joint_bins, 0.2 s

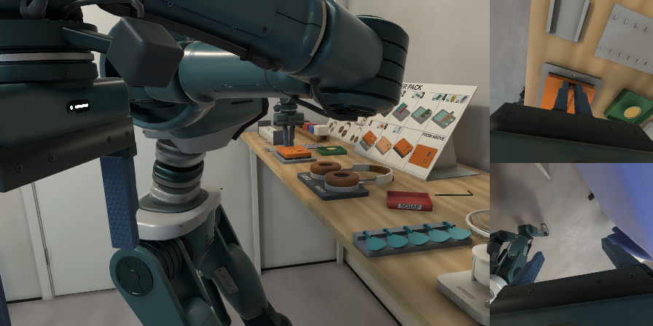R joints 88 18 73 113 85 107 48, 164 -571 1075, 0 0 -100, 0 -100 0, 110. L joints 47 116 -99 75 127 -53 64, 80 726 895, -1 -1 -100, 87 49 -2, 12. Torso joints 421. Base. Camera 340 -756 1200, -28 93 -24, 96 28 -4

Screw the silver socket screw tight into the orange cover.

128 128 128 128 128 128 128 255 128 128 128 128 128 128 128 23 128 128 128 128
